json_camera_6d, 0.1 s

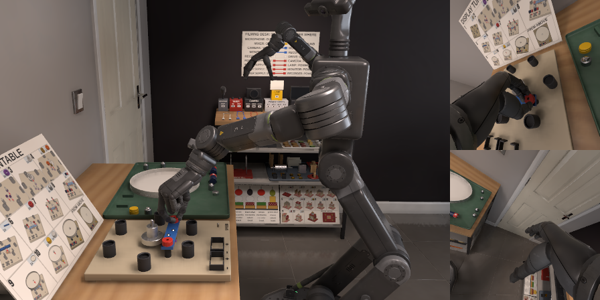R 149 -319 1689, -1 96 28, -97 -8 23, 96, tips 15 -12 123, 21 106 124, 4 106 125, -13 107 122, -28 104 102. L -133 176 1008, -1 96 28, 91 -11 41, 8, tips 17 -34 123, 24 -61 126, 6 -53 123, -11 -43 56, -22 -42 51. Base. Camera 524, 1 -96 -28
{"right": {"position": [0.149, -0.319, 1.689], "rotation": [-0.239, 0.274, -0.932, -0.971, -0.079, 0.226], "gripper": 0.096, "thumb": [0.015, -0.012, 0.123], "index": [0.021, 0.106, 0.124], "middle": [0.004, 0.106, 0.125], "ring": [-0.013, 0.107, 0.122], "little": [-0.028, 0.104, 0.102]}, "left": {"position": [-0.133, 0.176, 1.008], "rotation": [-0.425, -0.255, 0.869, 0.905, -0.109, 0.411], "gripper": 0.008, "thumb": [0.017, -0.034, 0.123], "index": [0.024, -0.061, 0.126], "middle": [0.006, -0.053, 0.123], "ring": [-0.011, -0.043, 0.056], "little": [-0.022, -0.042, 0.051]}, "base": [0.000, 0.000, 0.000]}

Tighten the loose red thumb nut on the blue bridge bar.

{"right": {"position": [0.149, -0.319, 1.689], "rotation": [-0.239, 0.273, -0.932, -0.971, -0.078, 0.226], "gripper": 0.096, "thumb": [0.015, -0.012, 0.123], "index": [0.021, 0.106, 0.124], "middle": [0.004, 0.106, 0.125], "ring": [-0.013, 0.107, 0.122], "little": [-0.028, 0.104, 0.102]}, "left": {"position": [-0.136, 0.175, 1.011], "rotation": [-0.311, -0.275, 0.910, 0.950, -0.081, 0.301], "gripper": 0.000, "thumb": [0.019, -0.060, 0.113], "index": [0.021, -0.043, 0.119], "middle": [0.006, -0.044, 0.119], "ring": [-0.011, -0.043, 0.056], "little": [-0.021, -0.042, 0.051]}, "base": [0.000, 0.000, 0.000]}
